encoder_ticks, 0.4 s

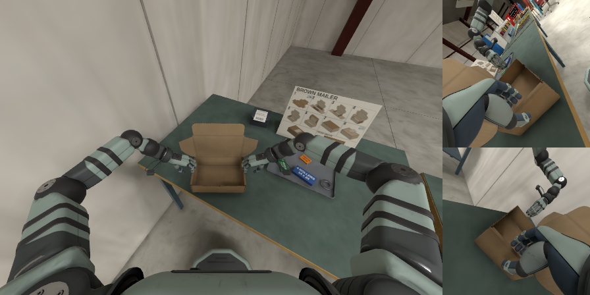R joints 84 47 80 88 43 -31 -131, 489 -136 957, -1 16 -99, 0 99 16, 30, tips 12 18 104, 18 61 105, 3 60 105, -11 61 102. L joints 68 47 109 83 64 -24 -144, 487 158 959, -1 -17 -99, -2 99 -17, 30, tips 13 -18 104, 18 -61 105, 3 -61 105, -11 -61 102. Torso joints 829. Base. Head 0 50. Camera 133 0 1557, 64 0 -77, 0 -100 0
3009,2582,2957,3045,2532,1699,561,30,12,18,104,18,61,105,3,60,105,-11,61,102,2823,2586,3284,2989,2779,1772,414,30,13,-18,104,18,-61,105,3,-61,105,-11,-61,102,829,0,0,2048,2049,2617

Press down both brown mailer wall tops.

2986,2571,2950,3038,2508,1714,561,30,12,18,104,18,61,105,3,60,105,-11,61,102,2815,2572,3263,2959,2765,1765,388,30,13,-18,104,18,-61,106,3,-61,105,-11,-62,102,829,0,0,2048,2048,2616
